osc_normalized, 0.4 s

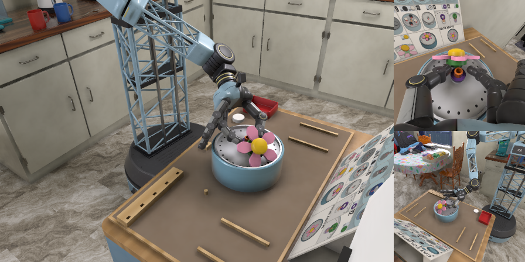R 755 -348 128, 77 -44 -46, -46 -89 7, 35, tips 0 -31 176, 30 124 157, 0 28 178, -30 124 157. Camera 1179 -950 666, -59 57 -58, 71 70 -4

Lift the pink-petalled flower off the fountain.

[-0.101, 0.060, 0.040, 0.000, 0.000, 0.000, 0.52, 0.000, -0.008, 0.000, 0.000, 0.000, 0.000, 0.000, 0.007, 0.000, 0.000, 0.000, 0.000]
